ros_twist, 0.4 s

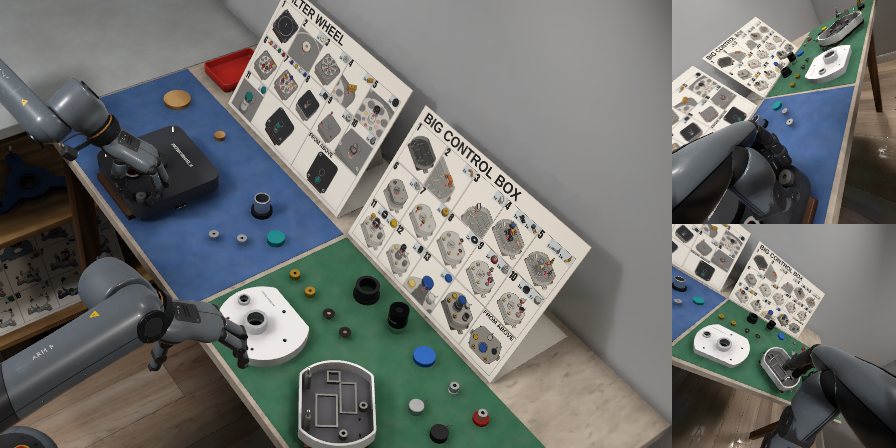R 465 -317 1073, 0 0 -100, 100 0 0, 96, tips 17 -13 122, 29 106 123, 6 107 125, -18 107 121. L 479 182 927, -1 0 -100, -92 39 1, 28, tips 16 -24 123, 26 -69 124, 6 -69 125, -13 -40 67. Base. Camera 291 -1117 2180, 30 64 -71, 93 -35 8

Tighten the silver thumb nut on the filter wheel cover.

right_twist: {linear: {x: 0.000, y: 0.000, z: 0.000}, angular: {x: 0.00, y: 0.00, z: 0.00}}
right_gripper: {position: 0.096}
right_thumb: {thumb_x: 0.000, thumb_y: 0.000, thumb_z: 0.000}
right_index: {index_x: 0.000, index_y: 0.000, index_z: 0.000}
right_middle: {middle_x: 0.000, middle_y: 0.000, middle_z: 0.000}
right_ring: {ring_x: 0.000, ring_y: 0.000, ring_z: 0.000}
left_twist: {linear: {x: 0.002, y: -0.002, z: 0.000}, angular: {x: 0.00, y: 0.00, z: 0.74}}
left_gripper: {position: 0.028}
left_thumb: {thumb_x: 0.000, thumb_y: 0.000, thumb_z: 0.000}
left_index: {index_x: 0.000, index_y: 0.000, index_z: 0.000}
left_middle: {middle_x: 0.000, middle_y: 0.000, middle_z: 0.000}
left_ring: {ring_x: 0.000, ring_y: 0.000, ring_z: 0.000}
cmd_vel: {linear: {x: 0.000, y: 0.000}, angular: {z: 0.000}}
